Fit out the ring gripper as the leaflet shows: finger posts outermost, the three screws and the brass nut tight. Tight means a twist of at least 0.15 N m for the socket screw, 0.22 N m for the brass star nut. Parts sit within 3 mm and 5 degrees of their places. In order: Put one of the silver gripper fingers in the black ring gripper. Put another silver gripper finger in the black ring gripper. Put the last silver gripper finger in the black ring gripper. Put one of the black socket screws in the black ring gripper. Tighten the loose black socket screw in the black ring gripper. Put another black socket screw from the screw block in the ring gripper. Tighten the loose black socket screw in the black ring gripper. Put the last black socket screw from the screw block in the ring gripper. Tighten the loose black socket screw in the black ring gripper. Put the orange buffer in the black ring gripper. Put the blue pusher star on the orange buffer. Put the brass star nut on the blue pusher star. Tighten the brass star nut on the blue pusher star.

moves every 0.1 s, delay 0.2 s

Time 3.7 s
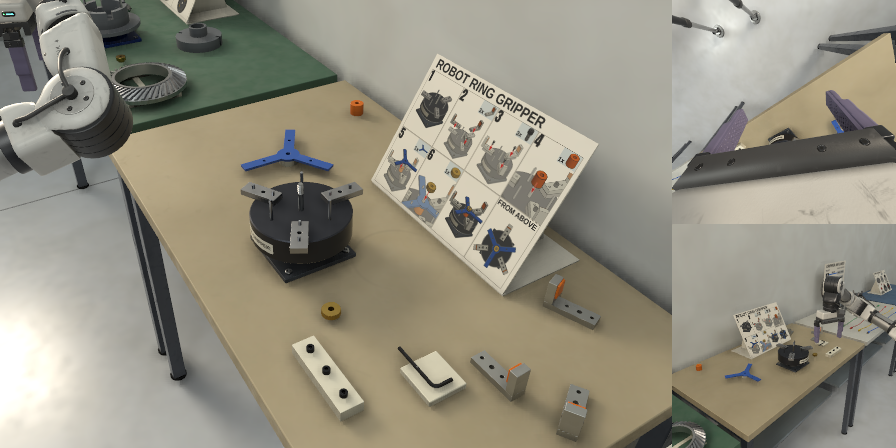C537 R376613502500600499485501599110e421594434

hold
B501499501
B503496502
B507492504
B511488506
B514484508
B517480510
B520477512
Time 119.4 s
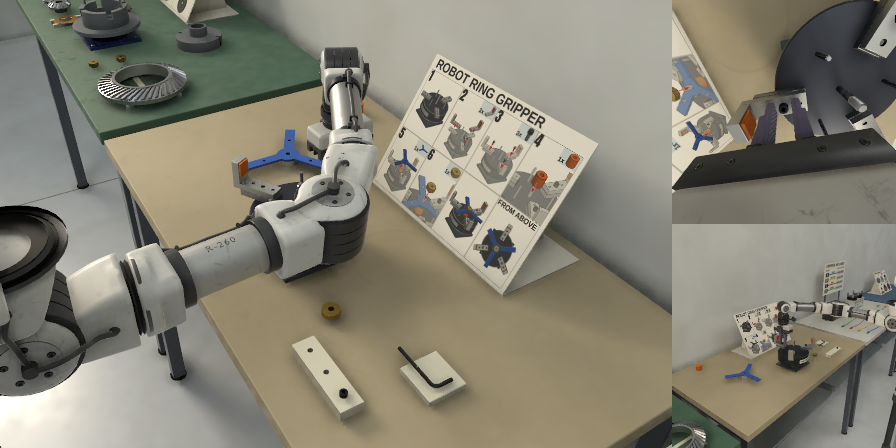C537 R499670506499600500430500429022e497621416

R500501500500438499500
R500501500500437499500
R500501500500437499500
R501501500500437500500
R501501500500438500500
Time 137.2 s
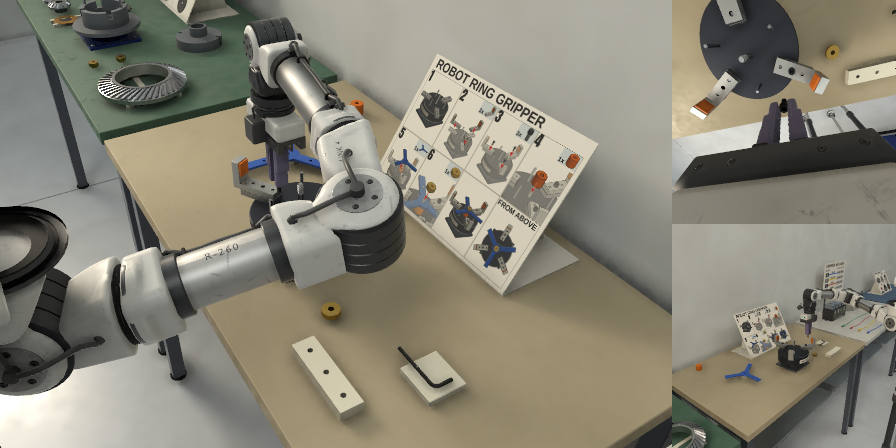C537 R472648481499600499566500425012e504604398

R484513546501447500500e481511543
R486522542500452500500e481514538
R488528536501459500500e484516530
R493529523501474500500
R498524510501488499500
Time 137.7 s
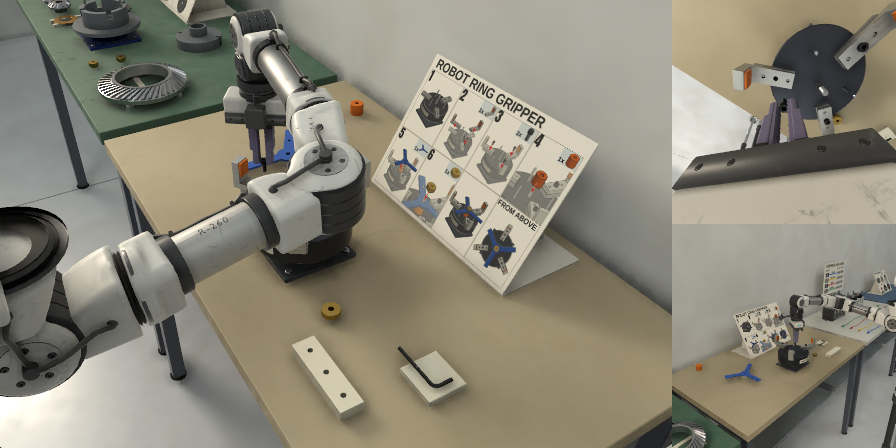C537 R465655501500600499600500497012e496608416

R501515502
hold
hold
hold
R500502498500495500500
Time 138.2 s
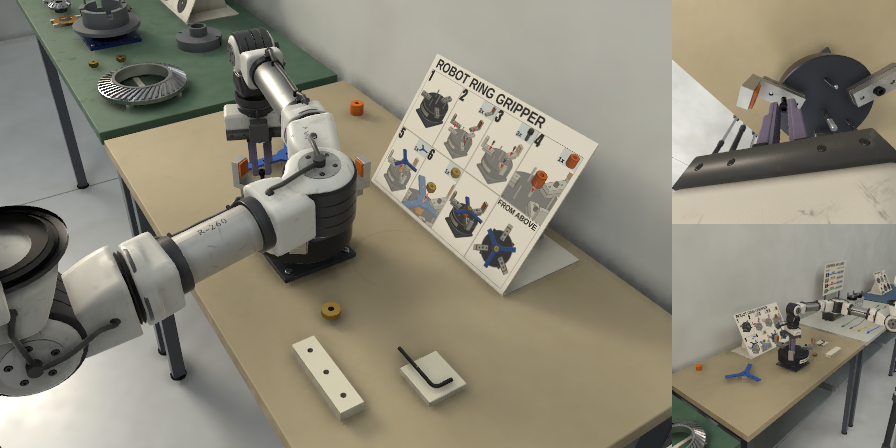C537 R463663506500600500599500515012e493614421

R500504497500490500500
R500505498
R500504500500497500500
R500505500
R500505500
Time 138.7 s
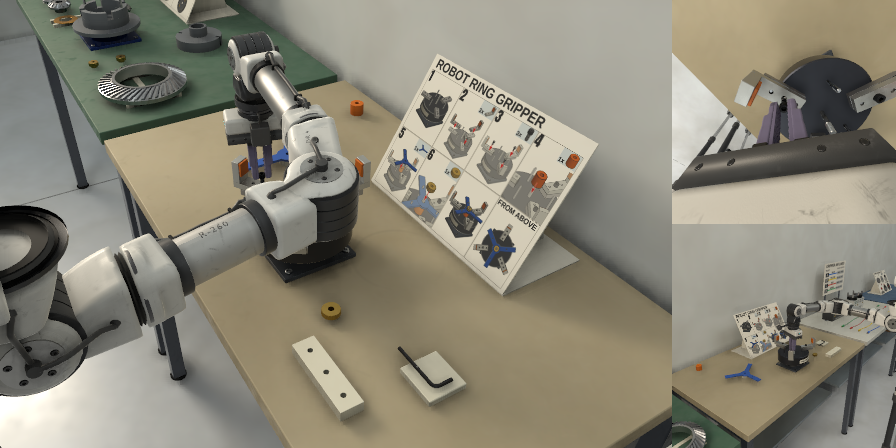C537 R463665505500600500597500524012e494615420

R501506500
R501507500
R500508500
R500508500
R500506500
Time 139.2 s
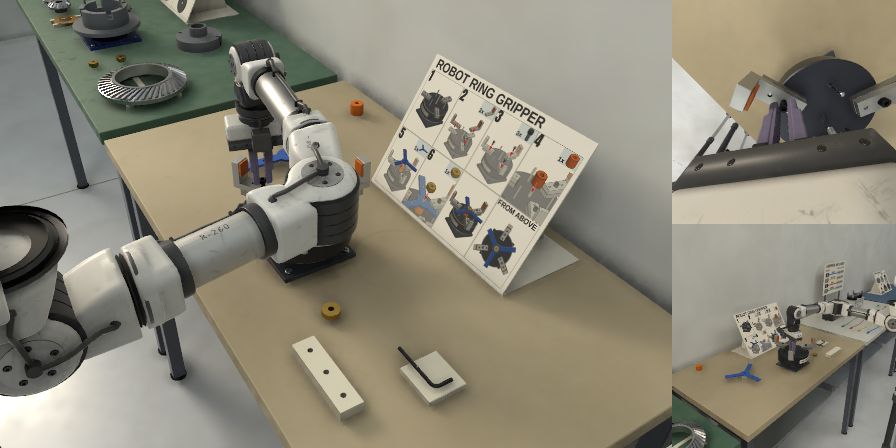C537 R463668505500600500597500524012e494617420

hold
hold
R500504500499525501500e500497499
R500504500500550501500e500497500
R500504500500562501500
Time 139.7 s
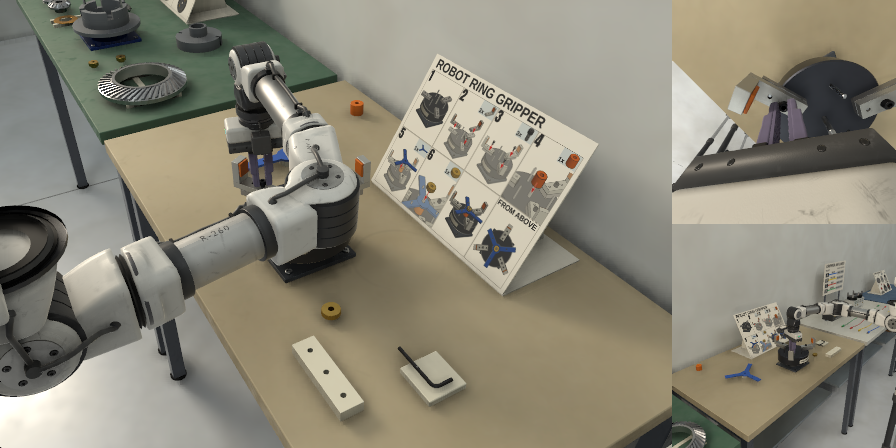C537 R463668505500600500598500521012e494617420

R500504500500563500500e500500500
R500504500500563501500
R500504500500563501500e500499500
R500504500500563501500
R500504500499563501500
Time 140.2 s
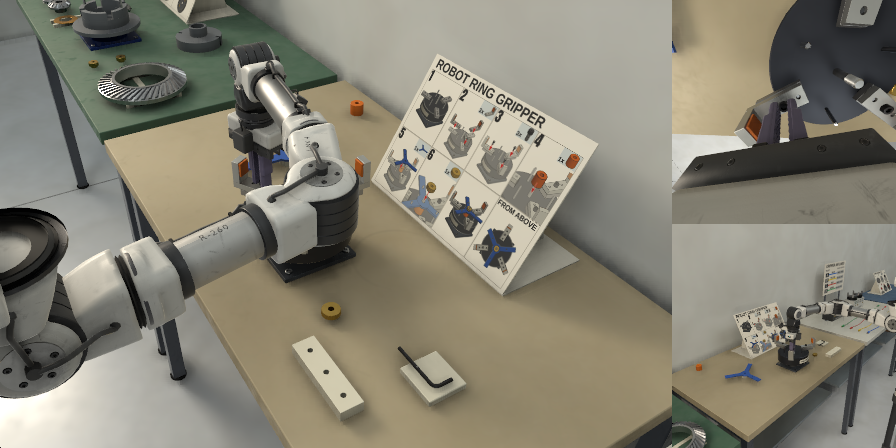C537 R463668505500600501555501417012e494616420

R500504500499564501500e500502500
R501504500500564501500e500499501
R501504500500563500500e500498500
R501503499500563501500
R501503499500563501500e500501501
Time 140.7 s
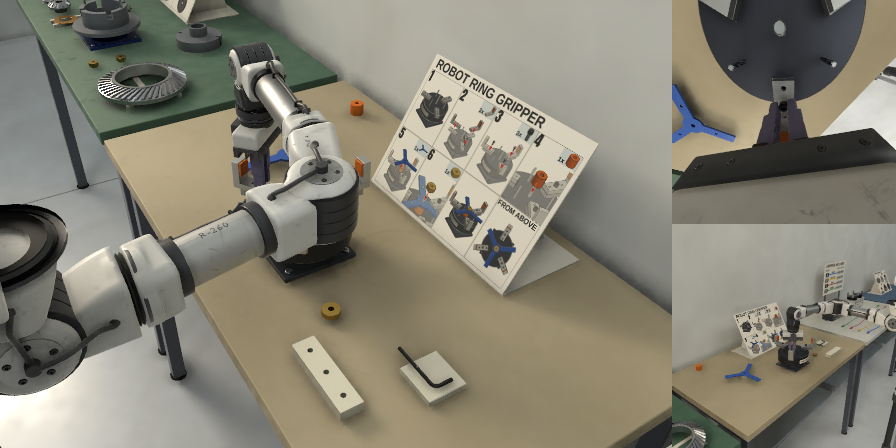C537 R463668505500600501449501414012e494616420

R500503499500563501500
R500503499499564501500e500497499
R500503499499564501500
R500503499499563501500
R500503499500563501500e500500501
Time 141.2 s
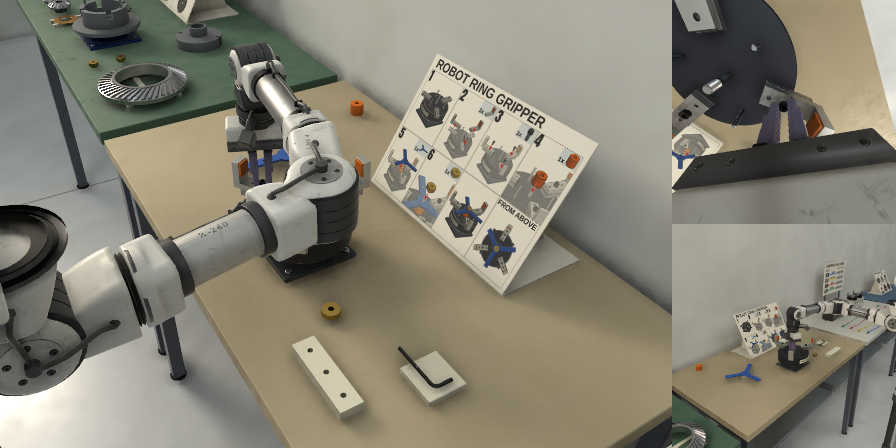C537 R463669506500600501400500509012e494615420

R500503499500563501500
R500503499500563501500e500496500
R500503499500563501500
R500503499500563501500
R500503499500563501500e501500498
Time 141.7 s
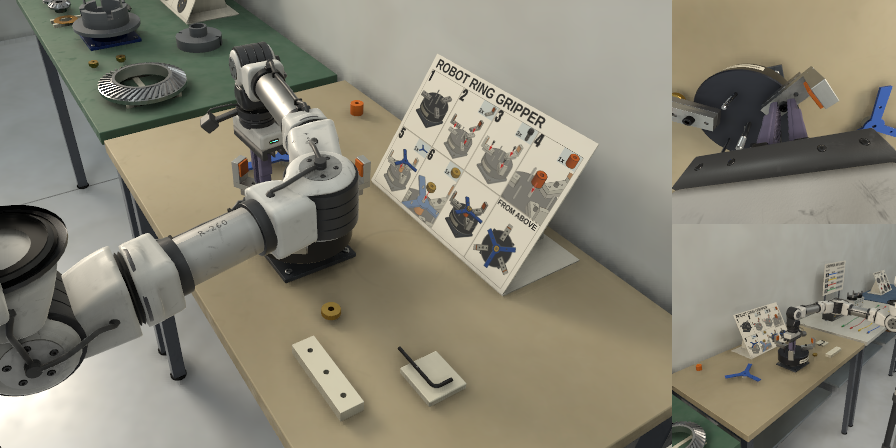C537 R463669505501600500464500593012e494614420

R500503499500563501500
R499503499500564501500e500498500
R499503500500559501514
R500503500500538500510
hold
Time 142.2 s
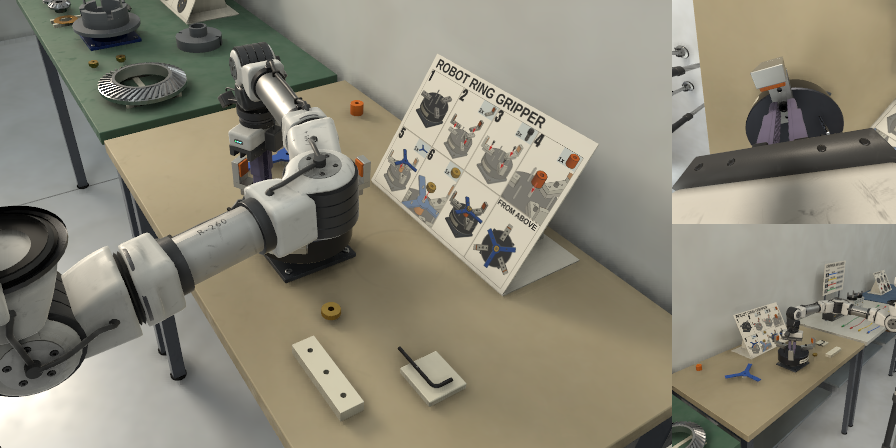C537 R463669505500600500560500580012e494614420

R500502500
hold
hold
hold
hold
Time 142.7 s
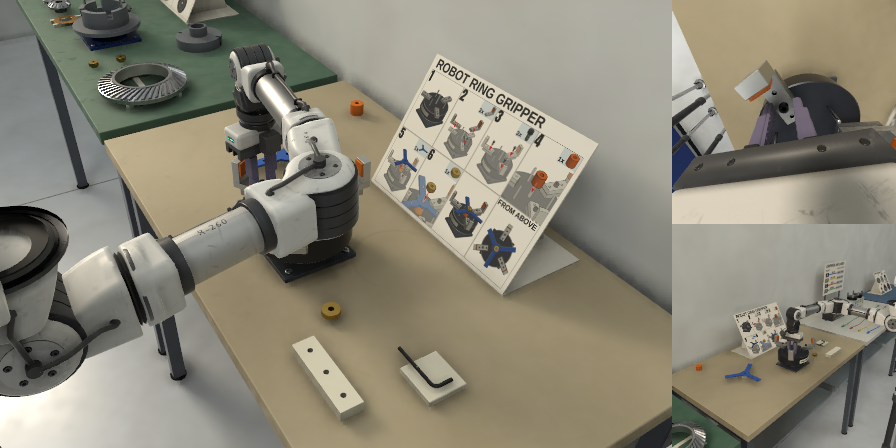C537 R463669505500600500576500565021e494614420

hold
hold
R500500500500475500500e500498500
R500501500500450500500
R500500500500439500500e500502501
R500500500500438500500
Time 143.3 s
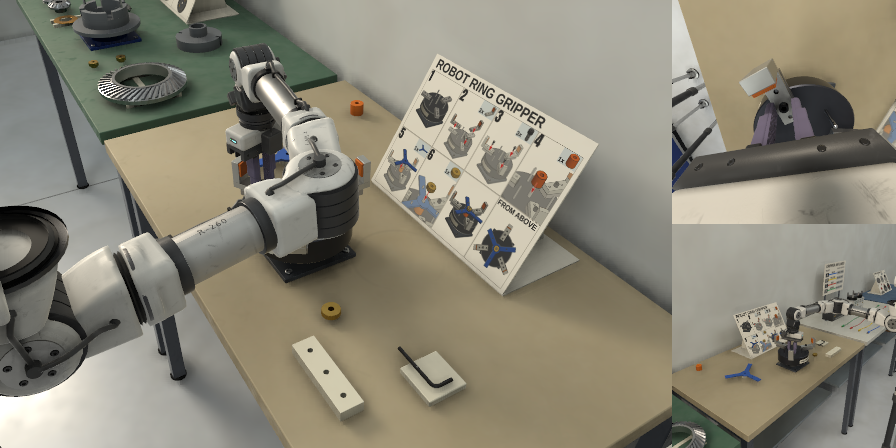C537 R463669505500600500550500586022e494614420

R500500500500437499500e500499500
R500501500500437499500
R500500500499438499500
R500500500499438500500e500503500
R500501500499437500500
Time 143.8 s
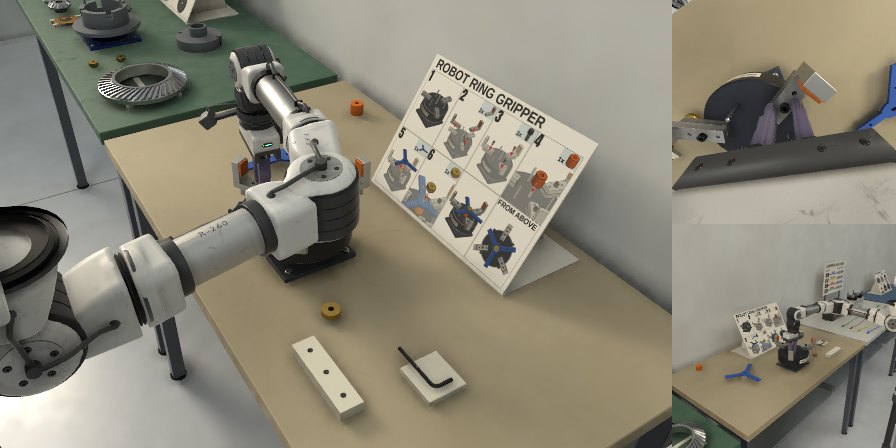C537 R463669505500600501454500589022e494614419

R500500500500437500500e500499500
R499500500500437499500
R500500500500438499500e500501500
R500500500500438499500e500499500
R500500500500438500500
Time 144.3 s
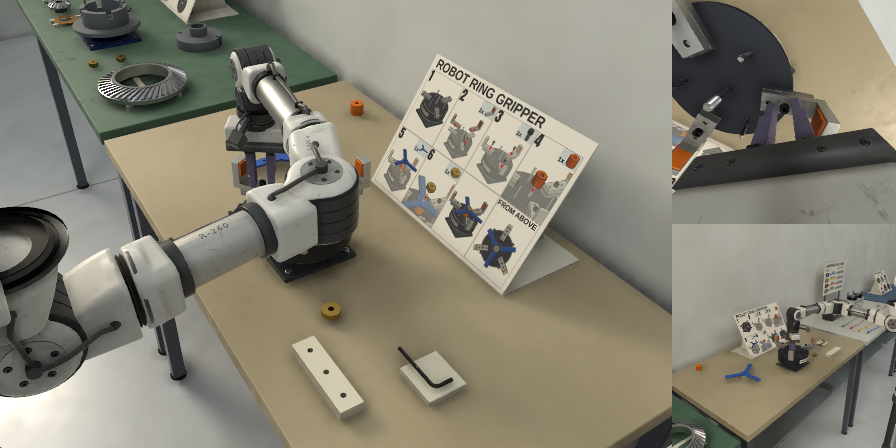C537 R463669505500600500401500486022e494616420

R500500500500437500500e500500500
R500501500499437499500
R500500500500438499500
R500500500500438499500e500500500
R500500500500437500500
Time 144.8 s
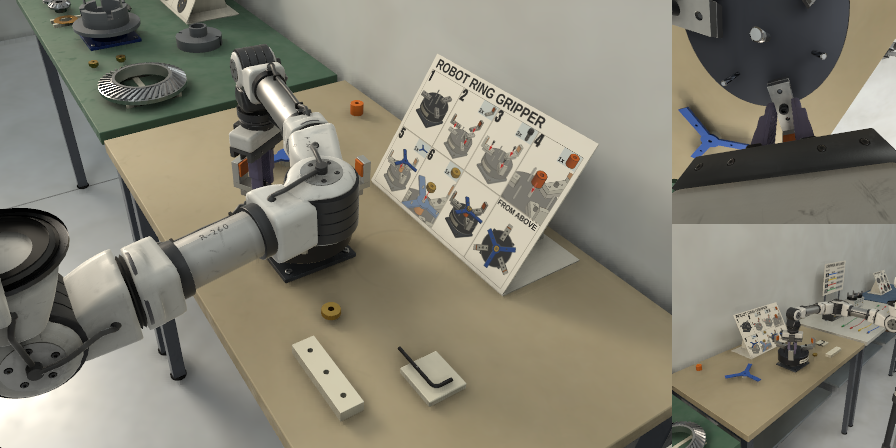C537 R463670505500600500459500409022e494616420

R500500500500437500500e500499500
R500500500500438500500
R500500500500438499500e500499500
R500500500500437499500
R500500500500437499500e500500500
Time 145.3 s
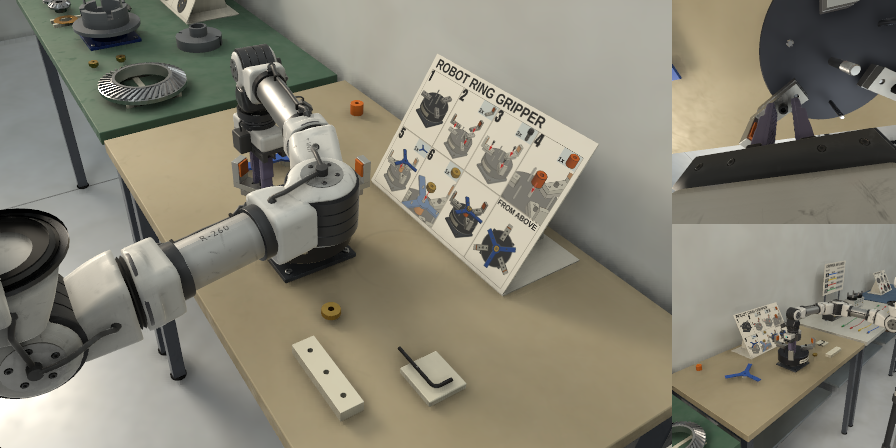C537 R463670505500600500572500431022e494617420

R500501500500438500500
R500501500500442500478e500499500
R500501500500462500500
R501499500500485499500
R500499500
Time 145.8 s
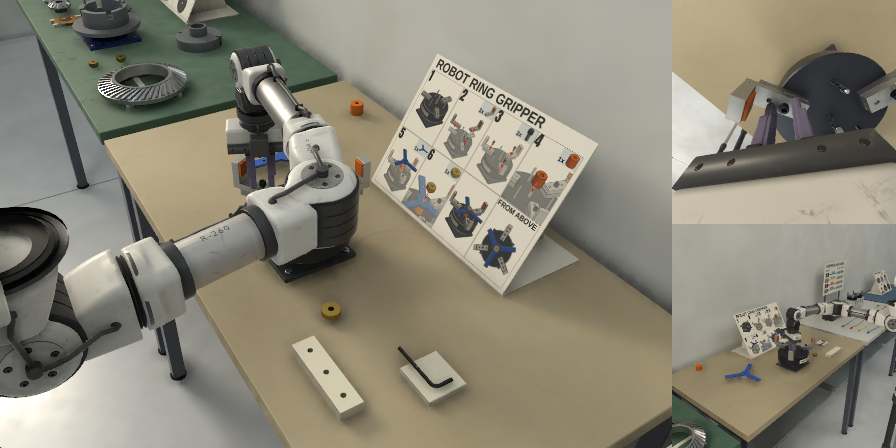C537 R463670505500600500597500523022e494617420

R500500500500500500500
hold
R500500500500504500500
R500500500500525500500
R500500500500548500500e500500500
R500500500500560500500
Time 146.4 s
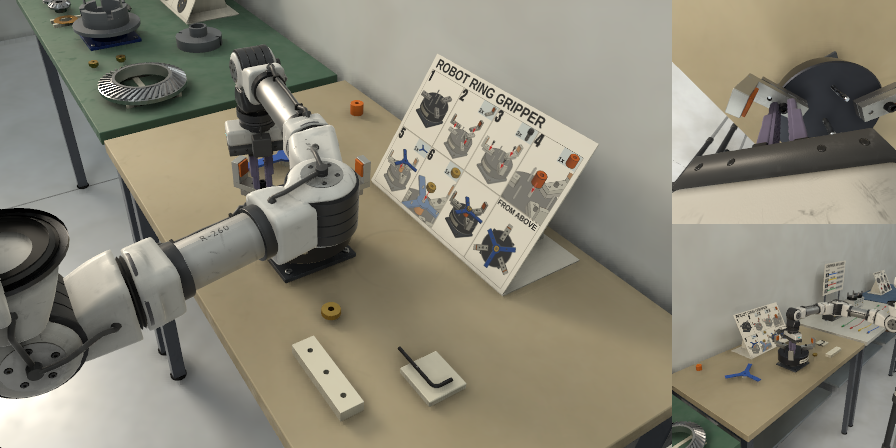C537 R463670505500600500597500523012e494617420

R500500500500562501500e500497500
R500500500501562501500
R501500500501563500500
R501499500500563500500e500500500
R501499500500563501500
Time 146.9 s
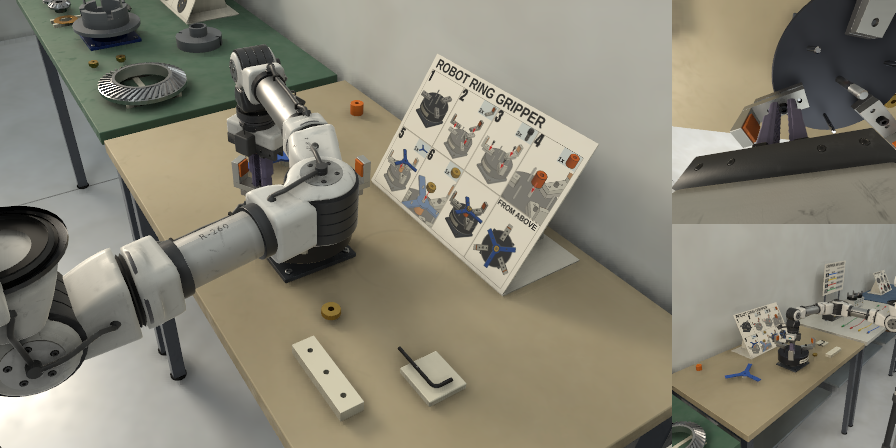C537 R463670505500600500573500431012e494617420

R501499500500562501500e500497500
R501499499500562500500
R501499499500563500500e500495500
R501499499500563500500
R501499499500563500500
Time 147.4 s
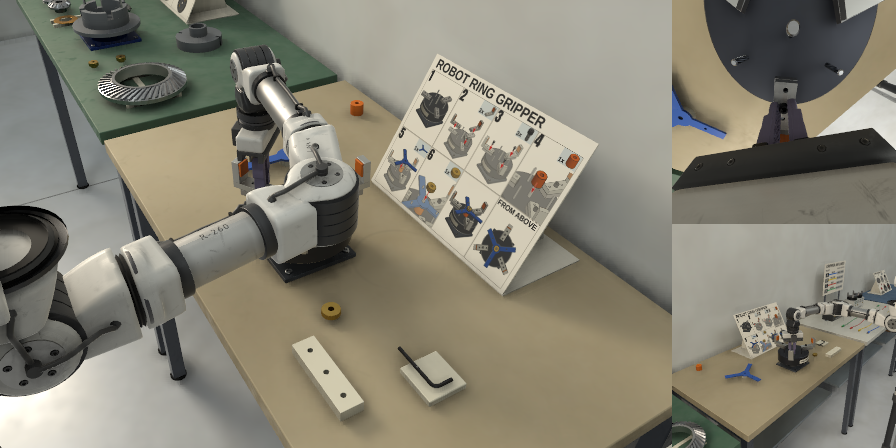C537 R463670505500600500459500409012e494616420

R501499499500562500500e500499500
R501499499500562501500
R500499499500563501500e500496500
R500499499500563501500
R500499499500563500500e500495499
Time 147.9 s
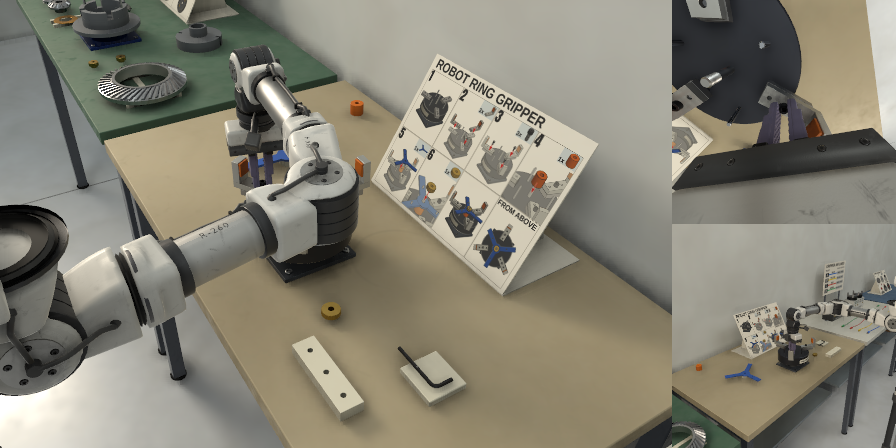C537 R463670505500600500400500497012e494616420

R500499499500562500500
R500499499500562501500
R500499499500563501500e501499498
R500499499500563501500
R500499499500562500500e500497500
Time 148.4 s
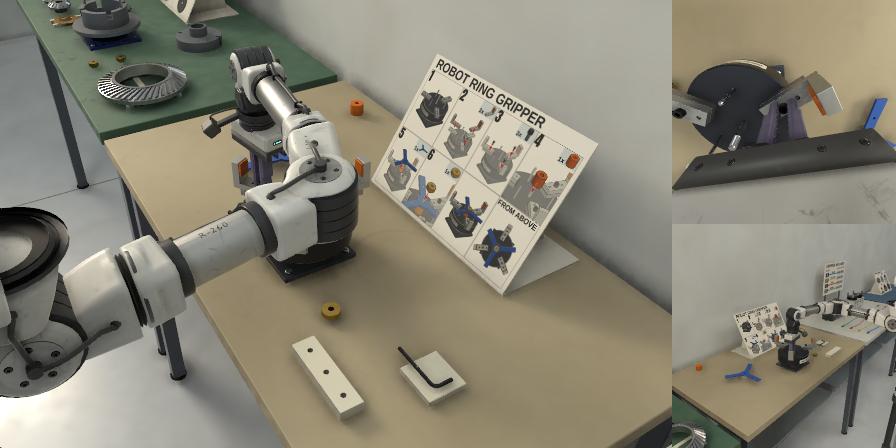C537 R463670505500600500444500583012e494616420

R500499499501562500500e501496498
R500499499501563500500
R500499500500559500514e499497501
R500499500500537500510
hold
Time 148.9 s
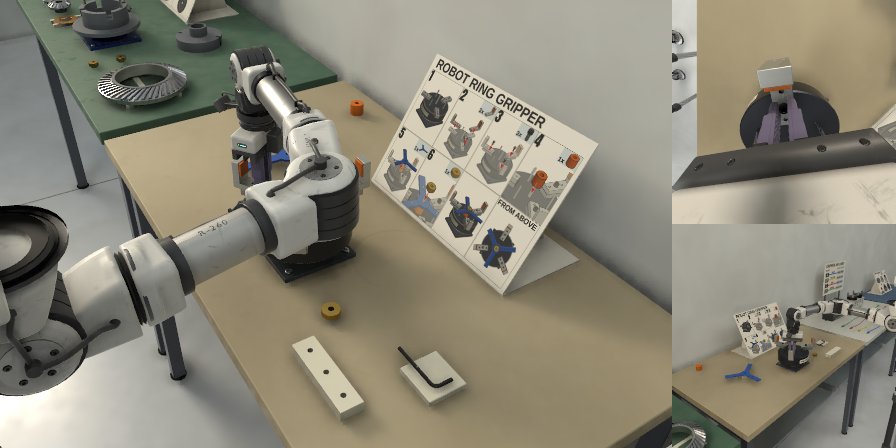C537 R463670505500600500560500580012e494614420

hold
R500500500
hold
hold
hold
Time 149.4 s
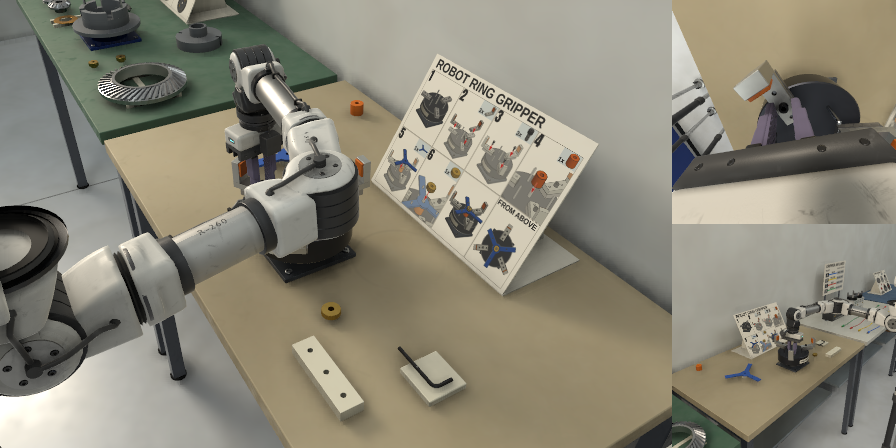C537 R463670505501600500575500566022e494614420

hold
R500500500500476500500
R500500500500451500500e501501498
R500500500500438500500
R500500500500437500500e500502501
R499500500499437499500
R500500500500438499500e500500500
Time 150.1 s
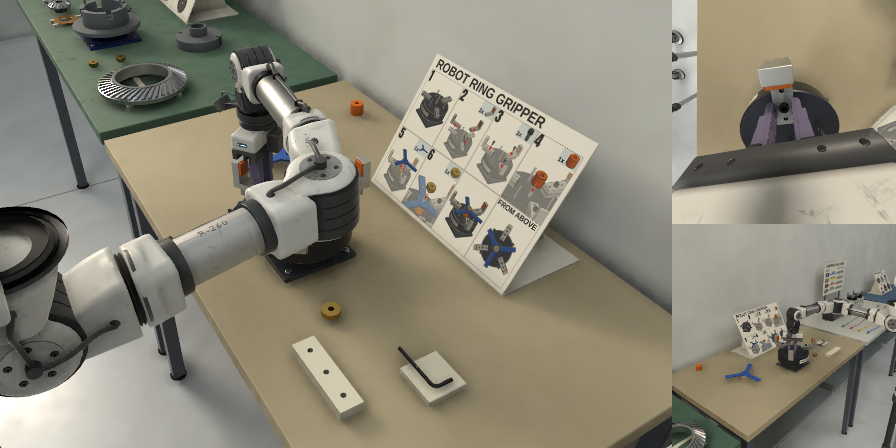C537 R463670505500600500518500598022e494615419

R500500500500438500500
R501500499499438500500e500501500
R500500500499437499500
R499500500500437499500e500500500
R499500500500437500500
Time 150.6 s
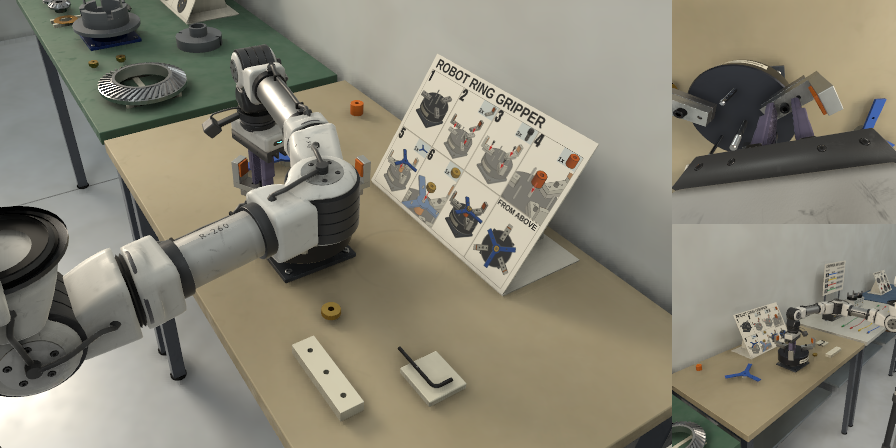C537 R463670505500600500420500560022e494616420

R500500500500438500500e500499500
R500500500500438499500
R500500500500438499500e500501500
R500500500500437499500
R500500500500437500500e500499500
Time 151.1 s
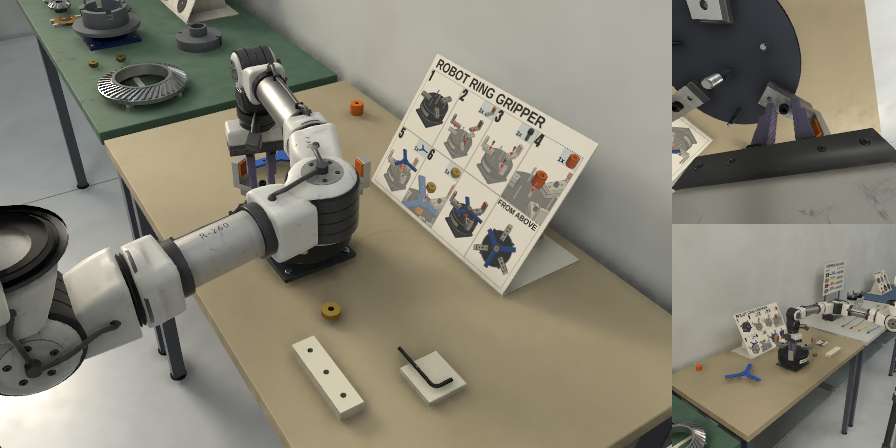C537 R463670505500600500411500453022e494616420

R500500500500437500500
R501500500500438499500e500499500
R500500500500438499500
R500500500500438499500e499498502
R500500500500437499500
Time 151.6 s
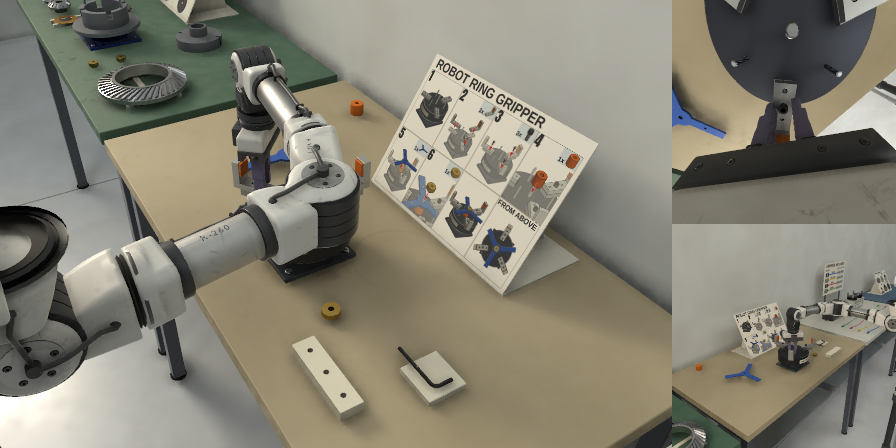C537 R463670505500600500503500400022e494617420

R500500500500437499500
R500500500500437500500e500500500
R500500500499438500500
R501500500500438499500e500498500
R500500500500442499478
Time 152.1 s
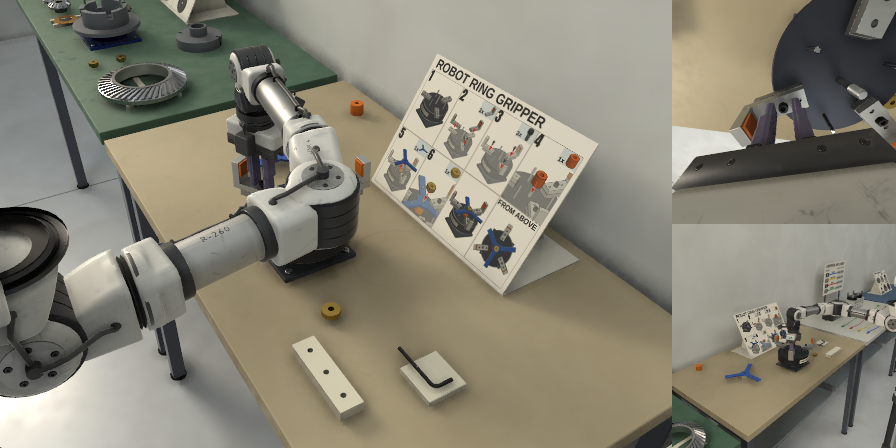C537 R463670505500600500592500460022e494617420

R500500500500462500500
hold
R500500500
R500500500500500500500
hold
